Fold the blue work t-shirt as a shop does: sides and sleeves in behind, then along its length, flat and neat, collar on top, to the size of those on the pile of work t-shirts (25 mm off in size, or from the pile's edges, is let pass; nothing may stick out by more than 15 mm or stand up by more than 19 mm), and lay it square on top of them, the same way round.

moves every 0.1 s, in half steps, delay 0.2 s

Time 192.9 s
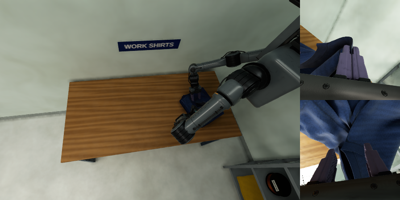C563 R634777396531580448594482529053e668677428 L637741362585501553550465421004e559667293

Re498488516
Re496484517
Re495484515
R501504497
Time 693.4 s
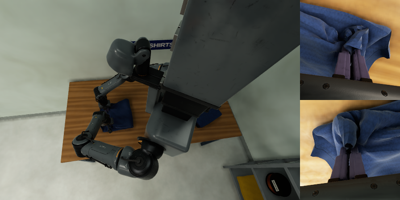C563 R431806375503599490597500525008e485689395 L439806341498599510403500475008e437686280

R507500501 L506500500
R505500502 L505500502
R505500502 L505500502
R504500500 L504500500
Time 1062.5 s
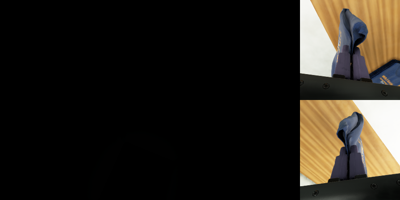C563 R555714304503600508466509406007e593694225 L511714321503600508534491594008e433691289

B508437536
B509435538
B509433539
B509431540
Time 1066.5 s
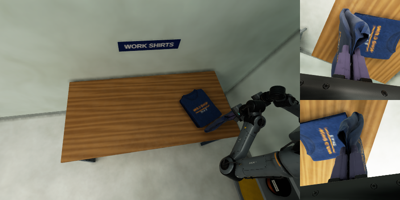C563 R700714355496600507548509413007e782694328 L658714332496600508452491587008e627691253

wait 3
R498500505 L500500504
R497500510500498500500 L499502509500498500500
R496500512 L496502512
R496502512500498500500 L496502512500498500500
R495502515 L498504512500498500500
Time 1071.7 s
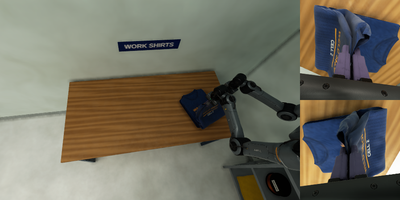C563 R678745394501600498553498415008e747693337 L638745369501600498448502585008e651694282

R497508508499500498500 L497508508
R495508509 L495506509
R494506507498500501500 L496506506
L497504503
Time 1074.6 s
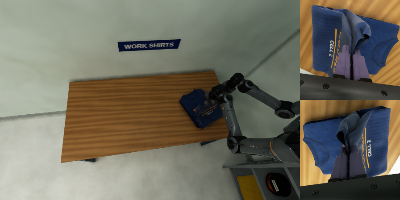C563 R677748396502600497553497415008e747695341 L637748371502600497447503585008e647695284

R511500480 L511500480 B511500501
R511500480 L511500480 B512500501
R511500480 L512498482 B512500501
R512500478 L513500479e494502485 B512500500
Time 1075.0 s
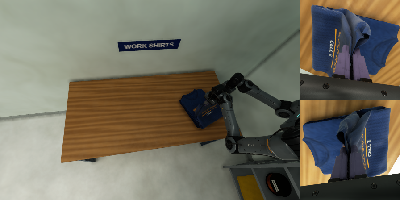C563 R677748396502600497553497415008e748696342 L637748371502600497447503585008e645696284

R512500478 L512500478 B513500500
R514500477 L512500478 B513500501
R514500477 L514500477 B514500501
R516500476 L515502474 B514500501
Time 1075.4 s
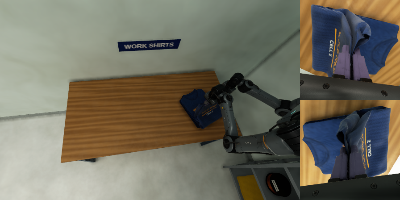C563 R677748396502600497553497415008e749696344 L637748371502600497447503585008e641696284

R514500477 L514500477 B514499501
R514500475 L514500475 B515499501
R517500473499502498500 L515500474499502498500 B515500501
R515500474 L514498475 B515500501
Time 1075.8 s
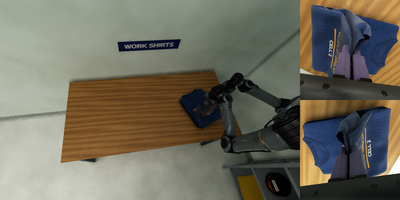C563 R677748396501600497553497415008e751696347 L637748371502600497447503585008e638696284

R515500472 L516500472 B515500501
R517500473e529498492 L519500473 B516500500
R516500472 L515500474 B516500500
R516500472 L515500472 B517500501
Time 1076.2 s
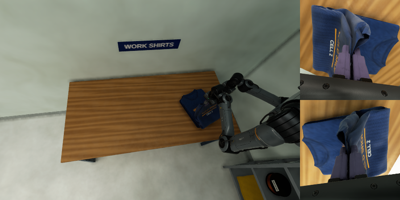C563 R677748396502600497553496415008e753696350 L637748370502600497447504585008e634696284

R518500471 L516500472 B517500501
R516500472 L516500472 B517500501
R516500472 L518500471 B517500501
R518500469 L518500471 B517500501
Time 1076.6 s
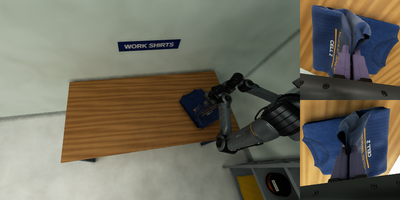C563 R677748396502600497553496415008e755695355 L637748371502600497447504585008e629695284

R518500471 L516500472 B517499501
R518500471 L518500471 B517499501
R518500471 L518500471 B517500501
R518500469 L516498470 B517500501
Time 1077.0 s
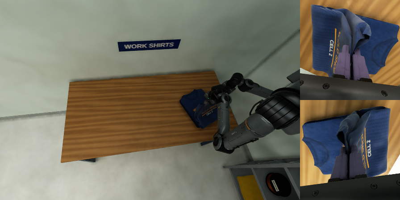C563 R677748396502600497553496415008e757694359 L637748371502600497447504585008e624694285

R518500469 L516500470e479492480 B517500501
R518500471500502500500 L520500470500502500500e478492483 B518500501
R518500471 L516500472e483492481 B518500501
R518500469 L516500472e487492479 B517500501
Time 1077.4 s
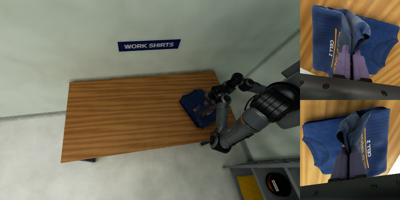C563 R677748395502600497553496415007e760692365 L637748371502600497447503585008e617692287

R519500468 L518500471e487492479 B517500501
R518500469 L519500468e485490480 B517500501
R516500472 L516500472e486490482 B517500501
R518500471 L518500471e486490482 B517500501
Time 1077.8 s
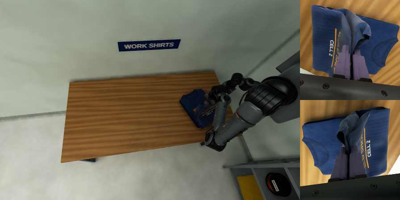C563 R677748395502600497553497415007e762690372 L637748370502600497447503585008e610690289

R516500470 L518500471 B517499501
R516500472 L516500472 B517499501
R516500472 L516500472 B517500501
R516500472 L516500472 B516500501
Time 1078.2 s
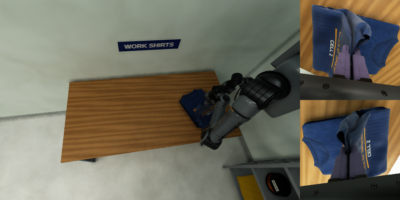C563 R677748395502600497553496415007e764688380 L637748371502600497447503585008e603688291

R516500472 L516498472 B516500501
R518500471 L517500473 B516500501
R515500472 L515500474500502500500 B516500501
R515500474 L515500474 B515500501
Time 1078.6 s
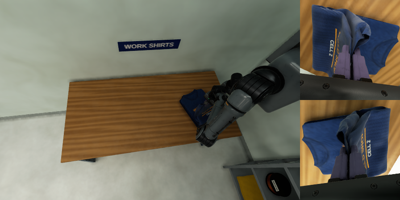C563 R677748395502600497553496415007e765685389 L637748370502600497447503584008e596686295

R515500474 L516498476 B515500500
R515500474 L515500474 B515500500
R514498475 L514500475 B515500501
R514500475500502500500 L514500475 B514500501
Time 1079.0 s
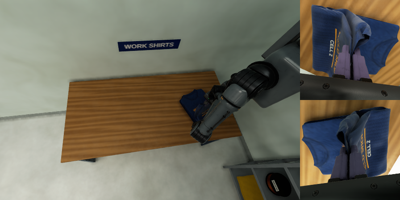C563 R677748395502600497554496416007e765683399 L637748371502600497447503585008e587684300

R514500477 L514498477 B513499501
R514500477 L514500477 B513499501
R514500477 L515500479 B513500501
R512500478498500501500 L513500479 B513500501
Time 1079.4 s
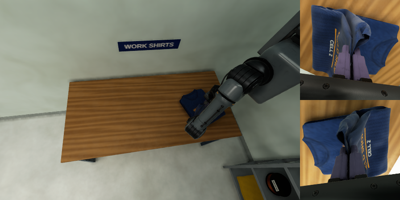C563 R677748395502600497553497415007e764682411 L637748370502600497447503585008e580683305

R511500480 L512500478 B512500500
R513500479 L514498481 B512500500
R511498478 L511498480 B511500501
R510498483 L509500481 B511500501
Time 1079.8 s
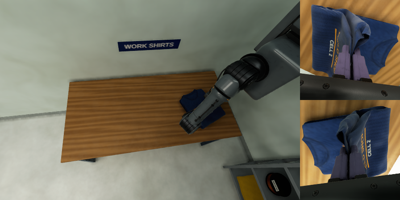C563 R677748396502600497553496415008e762680419 L637748370502600497447503585008e573682312

R511500480 L512500482 B510500500
R510500483 L511500485 B510500500
R511500485 L508500484 B509500501
R508500484 L508498484 B508500501
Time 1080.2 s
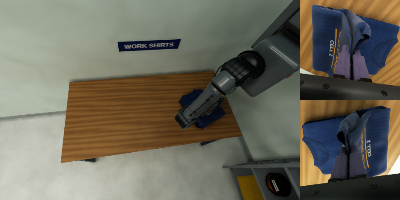C563 R677748395502600497553496415008e759679429 L637748371502600497447503584008e567681318

R508500484 L509498485 B508500500
R507500486 L508500488 B508500500
R506500489 L506500489 B507500501
R508500488 L505500487 B506500501
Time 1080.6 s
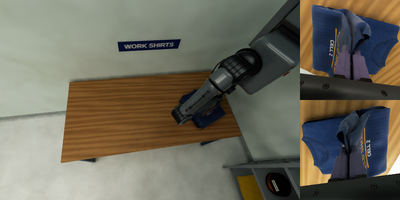C563 R677748395502600497553496416008e756679436 L637748370502600497447503584008e563681324

R508500488 L506500489 B506500500
R505500491 L508500493500502500500 B505500500
R504500494 L506498493 B505500500
R505500491 L505498491 B504500500
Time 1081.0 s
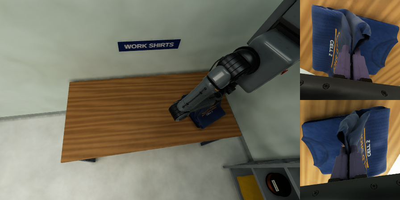C563 R677748395502600497554496416008e753679441 L637748370502600497447503584008e560680329

R504498494 L502500495 B503500500
R504498494 L502500495 B503500500
R502500495 L502500495 B503500500
R501500497
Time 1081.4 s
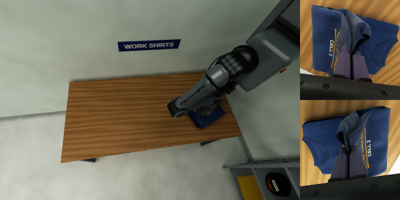C563 R677748395502600497554496416008e752679444 L637748370502600497447503585008e558680332

L503500497
hold
R500500500
hold
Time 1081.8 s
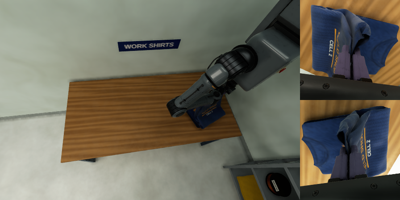C563 R677748395502600497554496416008e751679445 L637748370502600497447503585008e558680333

hold
hold
hold
hold
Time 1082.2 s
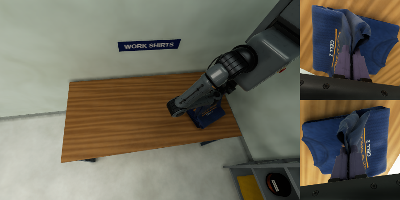C563 R677748395502600497554496416008e751679445 L637748370502600497447503585008e558680333

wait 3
Le499498492
Le501494482
Le502494480
Le504494479
Le506496478
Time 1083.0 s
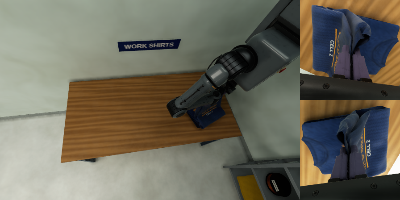C563 R677748395502600497554496416008e751679445 L637748370502600497447503585008e558680330

Le506496478
Le509498479
hold
Re506500493
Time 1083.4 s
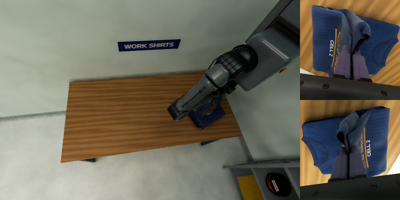C563 R677748395502600497554496416008e751679445 L637748370502600497447503585008e559679326

hold
R499502503 L499502503
R497506508497500499500 L497506508497500499500
R493510509 L495510513
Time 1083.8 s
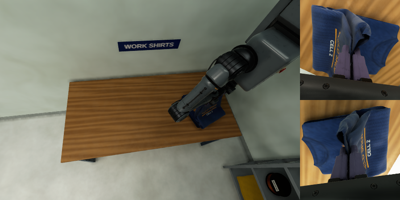C563 R677748395502600497554496416008e752679444 L637748370502600497447503585008e560679325

R495510509497500499500 L496510510497500497500
R490512517497500499500 L492510516
R493514516497500497500 L493512514497500499500
R493514514497502497500 L490514517497500499500
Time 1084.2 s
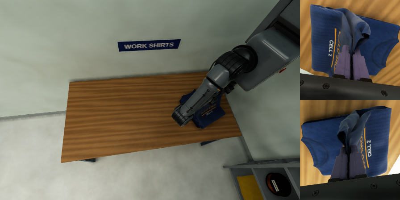C563 R675750398503600495553494416008e756679433 L636750373504600495447506585008e568679316

R490514517497502499500 L492514516497500497500
R490516517497500499500 L492516516495500498500
R492518516497500497500 L490518517
R492518516497500497500 L488518518497500499500
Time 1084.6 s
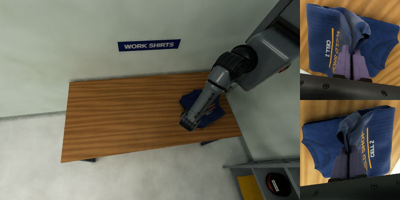C563 R673753401505600492553490416008e758679420 L634753376505600492447509585008e580680309

R490520517497500497500 L487520516495500498500
R490520517495500498500 L492520516494500496500
R492522516495500498500 L490522517495500498500
R490522517494500496500 L489522515495500498500
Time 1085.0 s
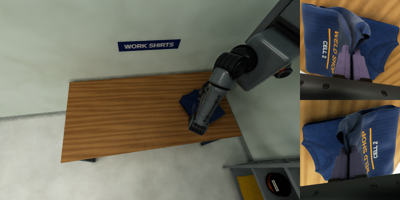C563 R672757405507599488552486416008e754681407 L632757380507599488448514584008e592681307

R489522520494500496500 L488522518494500496500
R490522517494500496500 L490522517494500496500
R492520516494500496500 L490522517492500497500
R488520518493500494500 L486520519492500497500
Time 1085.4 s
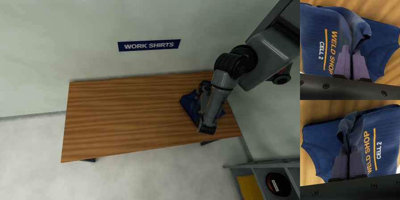C563 R669762409510598483552481417008e747683396 L629762383510598484448519583008e604683309

R488522518491500495500 L490520517491500495500
R490520517491500495500 L490520517491500495500
R490520517491500495500 L491520519491500495500
R488520518493500494500 L489520520491500495500
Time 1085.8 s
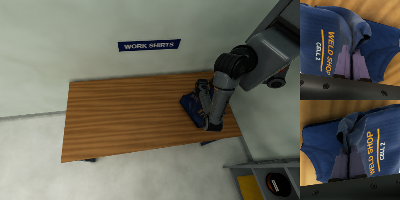C563 R667767412513596477551474418008e737686391 L627767387514597478449526582008e614686315

R490522517493500494500 L488522518491500495500
R490522517491500495500 L491522515491500495500
R489522515490500496500 L492522516491500495500
R489522515491500495500 L490522517491500495500
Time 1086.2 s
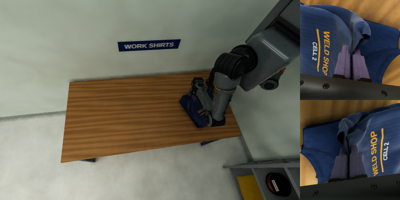C563 R665772416518594472550467420008e728689391 L625772391518594471451534580008e619689323

R493522514491500493500 L491522515491500495500
R493520514489500494500 L493522514489500494500
R490520513489500494500 L493522514489500494500
R491522515491500493500 L491520515491500493500
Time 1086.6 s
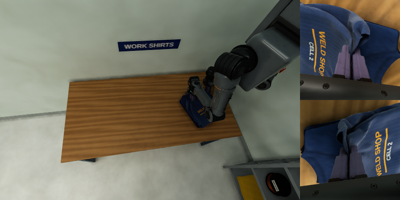C563 R663777419522591464548458423008e718691393 L623777394522591465452541578008e621692333

R493522514491500495500 L492520512491500495500
R495520513491500495500 L492522512490500496500
R492520512491500493500 L492520512490500496500
R492520512491500493500 L490518513491500493500
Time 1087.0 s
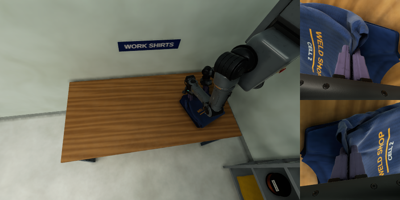C563 R661782422526587458546450426008e710694397 L621782397526587458454549574008e620694342

R494518511489500494500 L494518511491500493500
R494516511489500494500 L496518510489500494500
R494514511491500493500 L493516509489500494500
R493514509491500493500 L493514509489500494500
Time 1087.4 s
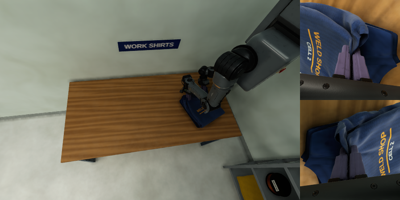C563 R659786425530582451543442431008e702695404 L620786400530582451457557570008e618695352

R493514509489500494500 L495514509489500494500
R495514509490500496500 L493512509491500495500
R495512509491500495500 L496512510491500495500
R496510506491500493500 L497512508491500493500
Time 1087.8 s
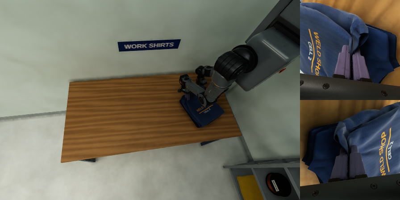C563 R658789427534576444540435436008e695695411 L618789402534576444460565564008e615695361

R495510509491500493500 L495510509491500493500
R494510507491500495500 L494508507491500495500
R496508506491500495500 L496508506491500495500
R498506505491500495500 L498506505491500495500
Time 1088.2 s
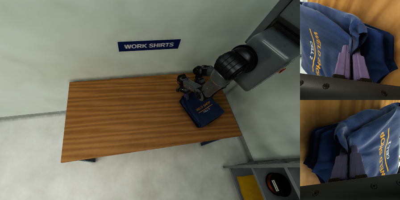C563 R657792428538570439537428441008e688694419 L617792403538570439463572559008e611694371

R496506506492500497500 L496506506492500497500
R497504503495500498500 L497504503495500498500
hold
hold
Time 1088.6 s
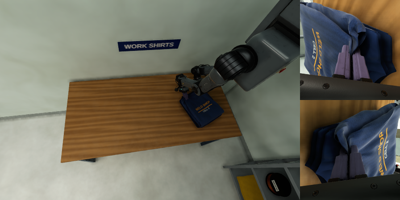C563 R656793429540564435534423446008e683693426 L616793404540564435466576555008e606692379

hold
hold
hold
hold
R499500503 L499500503
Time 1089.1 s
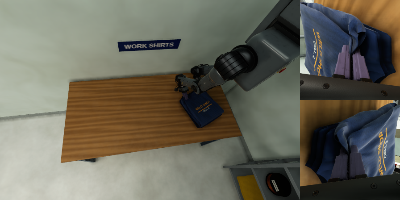C563 R656793429540564435534423446008e683693426 L616793404540564435466577555008e606692379

L498502505
R498502505499500498500 L498502505499500498500e485494517
R496502506 L496500506e483494518
R495500509 L494500507
R498500505499500498505 L498500505499498498504
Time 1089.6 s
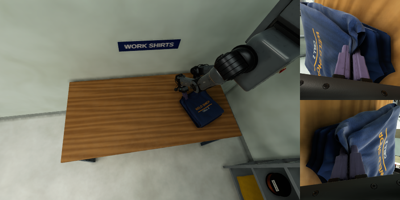C563 R656794430541564435534423446008e681692428 L616794405541564434467577554008e604692382

hold
R496498502500502500516 L499498503500500500516
hold
hold
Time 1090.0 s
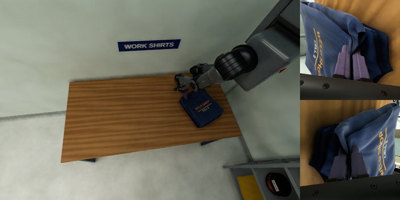C563 R655794431541563434533422446024e680691430 L615793406541563434467578554020e603691383

hold
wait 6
R501500502
R498498505 L497500503
R495498509501500502500 L495498509501500502500
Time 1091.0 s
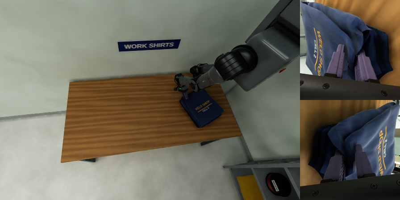C563 R656794431541563434533422446024e681691430 L616793406541563434467578554024e603691383

R492498512 L491496515
R492498512503500501500 L493496514503500501500
R491496515 L491496515
R493494514503500501500 L492496512
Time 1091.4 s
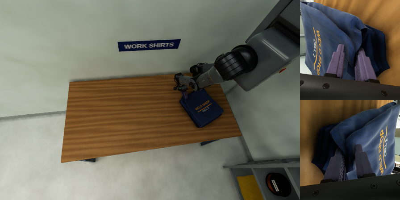C563 R654793433540564435533423445024e680691431 L614793409541564435466577555024e603691385

R491494515 L491496515503500501500
R491494515503500501500 L492494516503500503500
R489494515503500503500 L491494515503500503500
R491492515503500503500 L489492515505500502500
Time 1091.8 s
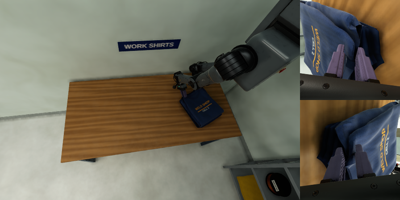C563 R652792436540566436534425444024e679691432 L612792411540566436465575556024e602690386

R492490516505500502500 L491490515505500502500
R491490515506500504500 L491490515506500504500
R491490515506498504500 L493490514506500504500
R494490511506498504500 L492490512506500504500
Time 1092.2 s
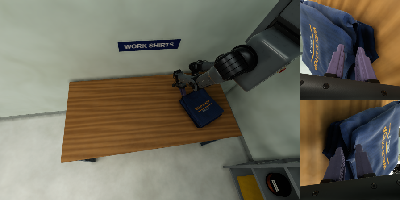C563 R650790440538569438536428441024e681691430 L610790415538569439464572559024e603691383

R495488509506500504500 L495488509506500504500
R499488503506500504500 L499488503506500504500
R499488503506500504500 L500488500506500504500
R500488500506500504500 L498488501506500504500
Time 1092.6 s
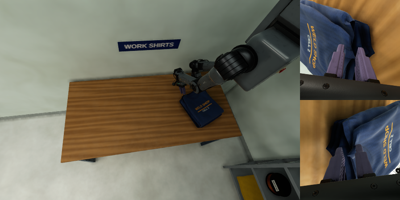C563 R649787442536573442539432438024e684693426 L609787417536573442461568562024e606693379

R499486503508500503500 L499486503506500504500
R500486500508500503500 L501486502506500504500
R500488500506500504500 L500488500506500504500
R501488502506500504500 L498488501506500504500
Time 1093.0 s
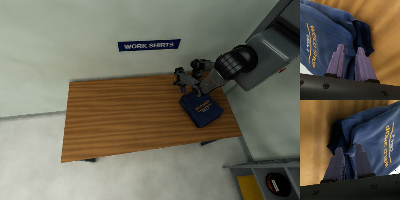C563 R649784442534577446541436434024e688694421 L609784417534577446459564565024e609694373

R499486503506500504500 L498486501506500504500
R498486501506500504500 L500486500506500504500
R500488500505500502500 L500488500505500502500
R500490500503500503500 L500490500505500502500
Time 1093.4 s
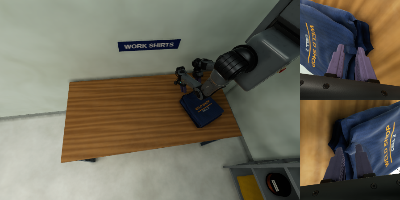C563 R648781442531581450543441431024e691695417 L609781417531581450457559568024e612695368

R498490501503500503500 L499490503505500502500
R498492501503500503500 L498492501
L498496501501500502500
hold
